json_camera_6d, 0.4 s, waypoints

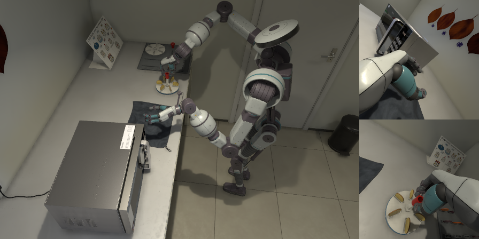R -94 -345 2093, -2 68 73, -93 -28 24, 19, tips 21 37 153, 34 76 155, 9 78 154. L -191 -43 1737, -90 -10 42, 37 -68 64, 56, tips 21 -20 153, 34 -96 154, 9 -96 154. Base. Camera 1439, 2 -68 -73
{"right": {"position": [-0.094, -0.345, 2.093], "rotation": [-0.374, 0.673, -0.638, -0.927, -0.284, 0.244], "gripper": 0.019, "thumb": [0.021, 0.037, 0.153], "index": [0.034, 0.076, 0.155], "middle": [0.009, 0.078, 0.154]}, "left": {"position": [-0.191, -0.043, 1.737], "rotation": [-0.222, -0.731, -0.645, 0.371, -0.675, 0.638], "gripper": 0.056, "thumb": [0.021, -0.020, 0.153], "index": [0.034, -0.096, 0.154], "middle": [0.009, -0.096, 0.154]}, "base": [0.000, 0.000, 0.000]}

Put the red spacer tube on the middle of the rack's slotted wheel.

{"right": {"position": [-0.094, -0.337, 2.102], "rotation": [-0.375, 0.672, -0.639, -0.927, -0.285, 0.244], "gripper": 0.005, "thumb": [0.021, 0.048, 0.150], "index": [0.033, 0.071, 0.153], "middle": [0.009, 0.071, 0.152]}, "left": {"position": [-0.191, -0.043, 1.737], "rotation": [-0.222, -0.731, -0.645, 0.371, -0.675, 0.638], "gripper": 0.056, "thumb": [0.022, -0.020, 0.153], "index": [0.034, -0.097, 0.154], "middle": [0.009, -0.096, 0.154]}, "base": [0.000, 0.000, 0.000]}
